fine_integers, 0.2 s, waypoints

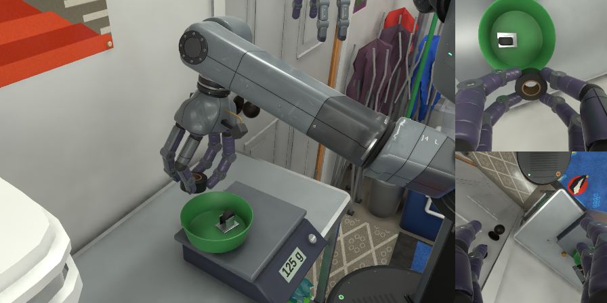R 425 -152 385, 0 0 -100, 0 100 0, 151, tips 22 -87 176, 22 87 176, -22 87 176, -22 -87 176. L 740 97 171, 24 8 -97, 84 49 25, 27, tips 23 22 175, 22 -24 175, -22 -23 175, -22 23 175. Camera 780 714 636, -14 -82 -55, -99 17 0
42510,-15171,38464,39,31410,19,15130,2211,-8740,17601,2211,8720,17607,-2211,8720,17607,-2211,-8720,17607,74001,9736,17053,14819,25597,2807,2736,2315,2243,17524,2211,-2413,17494,-2211,-2290,17474,-2211,2294,17521

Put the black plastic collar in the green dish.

42700,-15385,38377,34,31412,9,15130,2211,-8739,17601,2211,8718,17607,-2211,8718,17607,-2211,-8718,17607,72445,13809,17131,14760,25537,3985,1242,2219,1098,17167,2211,-686,16950,-2211,-605,16839,-2211,620,16926
